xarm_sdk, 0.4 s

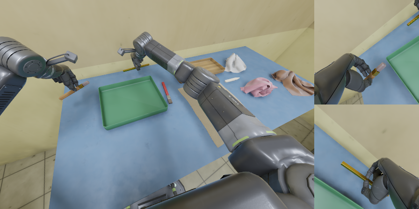R 731 -72 70, 2 0 -100, 98 19 2, 0, tips 18 36 106, 19 56 108, 6 45 63, -10 43 56, -22 42 51. L 568 229 134, -1 -1 -100, -99 -11 1, 9, tips 15 -34 124, 23 -60 125, 6 -58 125, -10 -43 56, -22 -41 51. Base. Camera 134 -20 485, 57 -19 -80, -27 -96 4
right.set_servo_cartesian([731.4, -71.6, 70.2, 178.9, 0.2, 101.1])
right.set_gripper_position(0)
right.move_thumb(17.7, 35.9, 106.3)
right.move_index(18.5, 55.6, 108.3)
right.move_middle(6.5, 44.9, 62.9)
right.move_ring(-10.4, 43.3, 55.7)
right.move_little(-21.9, 41.8, 50.9)
left.set_servo_cartesian([567.8, 229.0, 133.5, 179.5, -0.4, -83.5])
left.set_gripper_position(84)
left.move_thumb(14.8, -34.4, 123.8)
left.move_index(22.9, -59.8, 124.9)
left.move_middle(5.9, -58.0, 124.8)
left.move_ring(-9.9, -43.0, 55.9)
left.move_little(-21.7, -41.5, 50.6)
base.move(0.0, 0.0, 0.0)

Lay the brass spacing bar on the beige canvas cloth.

right.set_servo_cartesian([701.8, -114.7, 73.7, 179.0, 0.3, 100.6])
right.set_gripper_position(4)
right.move_thumb(19.1, 47.9, 99.5)
right.move_index(21.5, 43.9, 100.6)
right.move_middle(6.5, 44.9, 62.8)
right.move_ring(-10.6, 43.6, 55.4)
right.move_little(-21.5, 41.8, 50.9)
left.set_servo_cartesian([567.7, 228.5, 133.8, 179.5, -0.4, -83.5])
left.set_gripper_position(0)
left.move_thumb(17.3, -50.5, 118.5)
left.move_index(21.3, -48.1, 120.6)
left.move_middle(5.7, -53.0, 122.6)
left.move_ring(-10.0, -43.3, 55.7)
left.move_little(-21.4, -41.5, 50.6)
